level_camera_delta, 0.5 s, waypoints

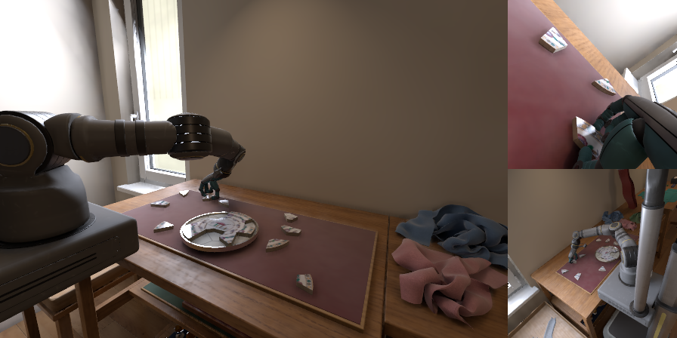R -161 304 837, 0 100 0, -83 0 55, 14, tips 14 21 90, 14 59 91, 5 37 57. Base. Camera 1096, 0 22 98, 100 -1 0

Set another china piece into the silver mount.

R501477500500500499486t500506498i501493498m500500496 B500500500
